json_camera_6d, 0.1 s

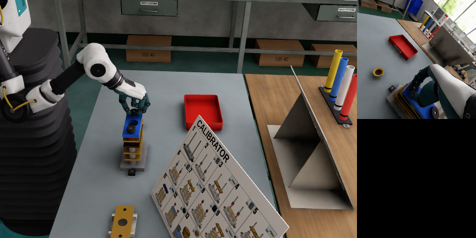R -146 -26 1261, -3 81 59, 95 -15 26, 19, tips 15 29 124, 23 64 126, 7 62 125, -10 43 56, -22 42 51. Base. Camera 1683, 3 -81 -58
{"arm": {"position": [-0.146, -0.026, 1.261], "rotation": [-0.298, -0.566, 0.769, 0.954, -0.154, 0.256], "gripper": 0.019, "thumb": [0.015, 0.029, 0.124], "index": [0.023, 0.064, 0.126], "middle": [0.007, 0.062, 0.125], "ring": [-0.010, 0.043, 0.056], "little": [-0.022, 0.042, 0.051]}, "base": [0.000, 0.000, 0.000]}

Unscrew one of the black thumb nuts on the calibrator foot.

{"arm": {"position": [-0.148, -0.027, 1.262], "rotation": [-0.466, -0.530, 0.708, 0.884, -0.254, 0.392], "gripper": 0.002, "thumb": [0.020, 0.068, 0.105], "index": [0.021, 0.041, 0.116], "middle": [0.005, 0.042, 0.115], "ring": [-0.010, 0.043, 0.056], "little": [-0.022, 0.042, 0.051]}, "base": [0.000, 0.000, 0.000]}
